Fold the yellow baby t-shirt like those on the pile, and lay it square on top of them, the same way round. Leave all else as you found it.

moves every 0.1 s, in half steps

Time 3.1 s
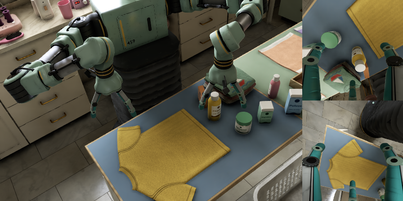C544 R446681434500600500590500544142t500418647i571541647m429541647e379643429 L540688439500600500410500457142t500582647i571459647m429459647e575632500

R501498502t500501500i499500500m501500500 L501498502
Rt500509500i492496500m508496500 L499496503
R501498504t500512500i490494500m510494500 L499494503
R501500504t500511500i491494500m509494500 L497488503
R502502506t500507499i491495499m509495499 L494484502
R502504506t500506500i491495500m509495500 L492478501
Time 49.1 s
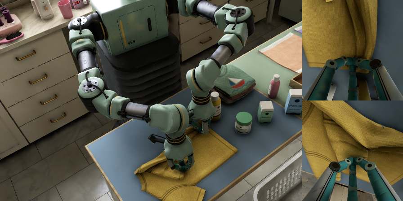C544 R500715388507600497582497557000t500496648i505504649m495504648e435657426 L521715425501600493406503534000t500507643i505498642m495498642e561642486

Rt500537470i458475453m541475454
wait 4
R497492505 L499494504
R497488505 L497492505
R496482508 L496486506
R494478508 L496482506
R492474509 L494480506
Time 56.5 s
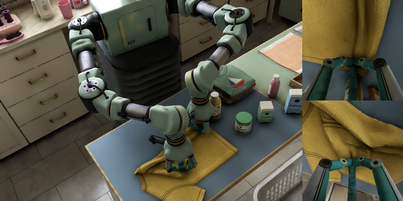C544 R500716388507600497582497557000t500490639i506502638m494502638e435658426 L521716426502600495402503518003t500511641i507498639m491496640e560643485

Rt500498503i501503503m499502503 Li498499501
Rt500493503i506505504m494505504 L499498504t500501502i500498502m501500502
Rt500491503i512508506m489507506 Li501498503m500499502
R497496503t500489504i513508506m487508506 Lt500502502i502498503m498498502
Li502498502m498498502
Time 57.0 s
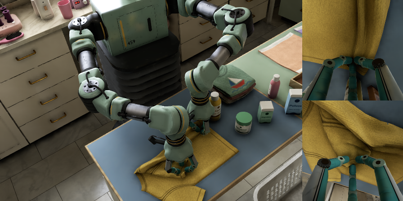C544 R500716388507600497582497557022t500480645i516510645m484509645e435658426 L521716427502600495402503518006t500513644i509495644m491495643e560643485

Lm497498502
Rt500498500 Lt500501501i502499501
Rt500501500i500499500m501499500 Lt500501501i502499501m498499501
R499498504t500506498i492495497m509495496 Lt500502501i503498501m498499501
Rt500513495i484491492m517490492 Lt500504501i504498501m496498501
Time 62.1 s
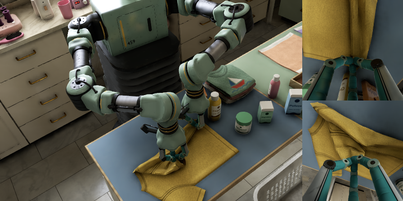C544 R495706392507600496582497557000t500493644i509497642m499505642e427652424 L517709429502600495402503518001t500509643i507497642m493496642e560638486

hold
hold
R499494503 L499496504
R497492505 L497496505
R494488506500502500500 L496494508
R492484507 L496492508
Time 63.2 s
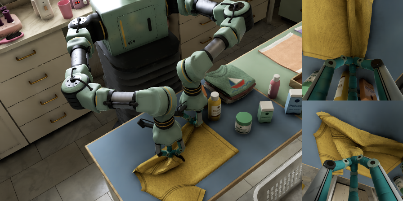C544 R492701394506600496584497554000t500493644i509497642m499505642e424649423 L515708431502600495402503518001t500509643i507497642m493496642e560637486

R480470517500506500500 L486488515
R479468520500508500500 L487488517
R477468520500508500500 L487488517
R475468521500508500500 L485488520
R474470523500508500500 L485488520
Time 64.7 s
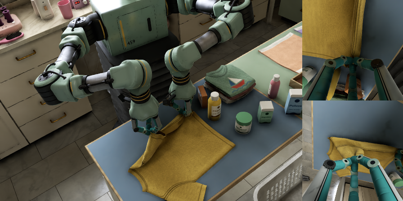C544 R476687407506600495592497540000t500492644i509497642m501505641e405642423 L506704441502600495402503518001t500509643i507497642m493496642e560634487

R469486534500508500500 L486498522
R469492534500508500500 L486498522
R471496533501508502500 L484500522
R471500533501508502500 L484500522
R471502533500508500500 L484500522
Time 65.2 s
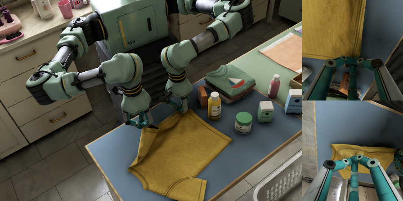C544 R470685413505600494594497534000t500492644i509497642m501505641e399642424 L503704445502600495402503518001t500509643i507497642m493496642e560634486

R471504533500508500500 L486500522
R469506534500508500500 L486502522
R472508535502508499500 L484502522
R470510535502508499500i466489471m519481476 L484502522
R472510535500508500500t500525481m517481478 L484502522
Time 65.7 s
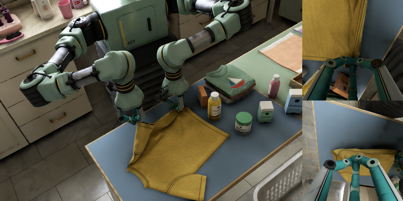C544 R464687419505600494596497529002t500494643i509495641m508505638e392645425 L500705449502600495402503518001t500509643i507497642m493496642e559634486

R472510535501508502500 L486502522
R472512535501508502500 L486502522
R472514535501508502500 L486502522
R472514535500510500500 L486504522
R472514535500508500500 L486504522
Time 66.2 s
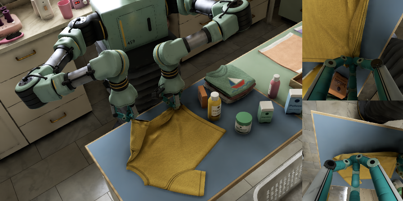C544 R457690425504600494597497524002t500494643i509495641m508506638e387648426 L497706452502600495402503518001t500509643i507497642m493496642e558635485

R473512534500508500500 L486504522
R473514534500508500500 L488502521
R473514534500508500500 L488502521
R473514534500508500500 L486502522
R473514534500508500500 L486502522e494514494
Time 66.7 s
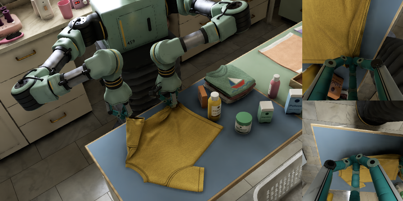C544 R452693432504600494598497518002t500494643i509495641m508506638e382651427 L494707456502600495402503518001t500509643i507497642m493496642e557636484

R475514534500508500500 L486502522
R475514534501508502500 L488502521
R477516533501508502500 L488504521
R479514530501508502500 L488504521
R480514528500508500500 L490504520
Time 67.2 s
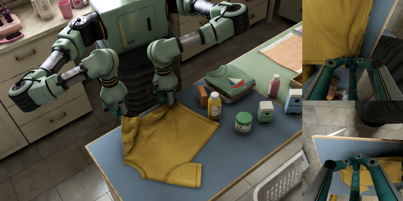C544 R447697438503600494599497512002t500494643i509495641m508506638e378654429 L491708460502600495402503518001t500509643i507497642m493496642e556638483

R481512525500506500500 L491502518
R483512525500506500500 L492502515
R484510522 L492502515
R487510519500504500500 L494500513
R489508516500504500500 L494500513
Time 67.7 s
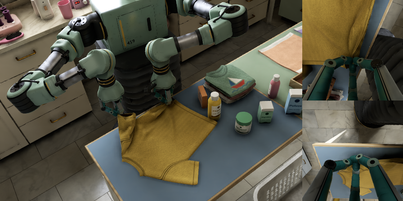C544 R443700442503600493600497509002t500494643i509495641m508506638e375656430 L490709463502600495402503518001t500509643i507497642m493496642e555638483

R492504513
R495502510 L496500508
R498500507
hold
hold
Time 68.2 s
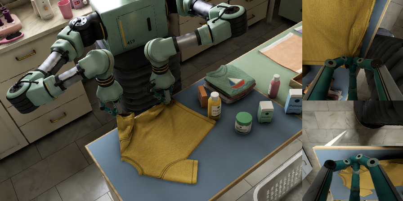C544 R442701443503600494600497507002t500494643i509495641m508506638e374657431 L489709464502600495402503518001t500509643i507497642m493496642e555639482

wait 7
R503496501
R504494499500498500500 L503496503
R507492496500496500500 L503496501500498500500
R510488492500494500500 L504496501
R513486489500492500500 L504496501
R515484487501490502500 L504494501500498500500
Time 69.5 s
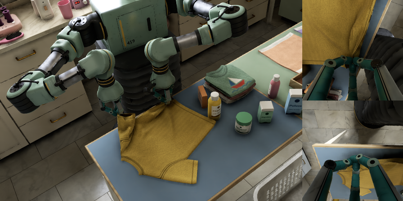C544 R443700442503600494599497510002t500494643i509495641m508506638e375656430 L489709463502600496402503517001t500509643i507497642m493496642e555638483

R518484484501488502500 L506494500500496500500
R520484483501486502500 L506494500
R523484480500486500500 L508494499500496500500
R525484479500484500500 L508494499500496500500
R526486477500484500500 L508494499501494502500
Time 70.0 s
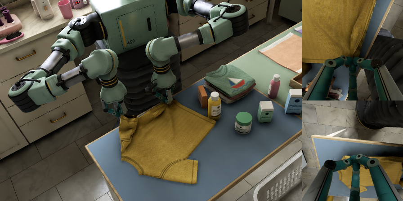C544 R447697438503600495598498519002t500494643i509495641m508506638e378654429 L490708463502600496401503515001t500509643i507497642m493496642e556638483

R526488477501484502500 L506496500
R526490477501484502500 L506496500501494502500
R526490477501484502500 L506496498
R528492476500484500500 L506496498502496499500
R528492476500484500500 L506498498502496499500
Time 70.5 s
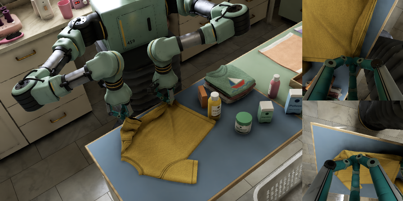C544 R452696433503600496595499530002t500494643i509495641m508506638e383651427 L492708462501600497401502512001t500509643i507497642m493496642e557638484

R530494477500484500500 L506498500502496499500
R528494478501484502500 L506500500500496500500
R528494478501484502500 L508500499501494502500
R528496478501484502500
R528498478500484500500 L506500500501494502500
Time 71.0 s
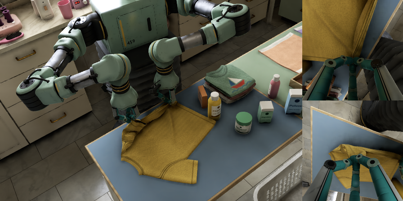C544 R458695427502600497592499540002t500494643i509495641m508506638e388650426 L493708461501600498400501508001t500509643i508497642m493496642e558639484

R528500478500484500500 L506500500
R527504480500484500500 L506500498500496500500
R527510480501484502500 L506500498500496500500
R527514480501484502500 L506502498500496500500
R527516480501484502500 L506502500502494499500
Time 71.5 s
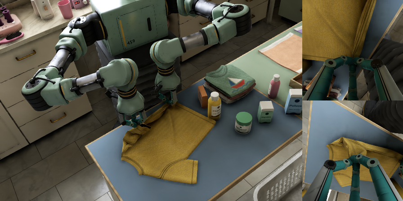C544 R463697423502600498586499550002t500494643i509495641m508506638e393649424 L494708461501600498400501505001t500509643i508497642m493496642e558639485

R525518481500484500500 L506504500
R526520483500484500500 L506504500501496502500
R524522484500484500500 L504504501501496502500
R522522484501484502500 L506504498501496502500
R521522487501484502500 L506504498500496500500
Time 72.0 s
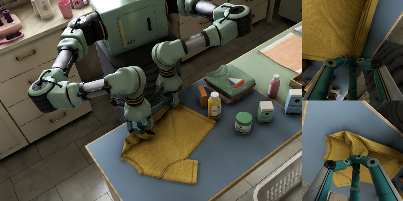C544 R468701419501600499580499560002t500494643i510495641m508506638e398651424 L495710460501600499400501502001t500509643i508497642m493496642e559640485

R520522485501484502500 L506504498500496500500
R519522487500484500500 L504504499500496500500
R517524488500484500500 L504504499500494500500
R516524490500486500500 L504504501
R514522491500488500500 L504504501501496502500
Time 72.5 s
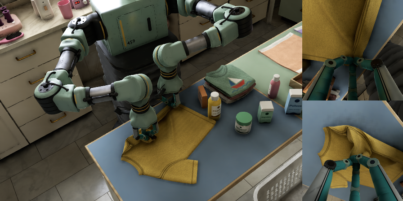C544 R472706416501600500573500568002t500494643i510495641m508506638e402653423 L496711459501600499400501499001t500509643i508497642m493496642e560641485

R512518492500490500500 L503504501
R511514494500492500500 L502504499501498502500
R508510497500492500500 L503502501500498500500
R506508498
L501500502
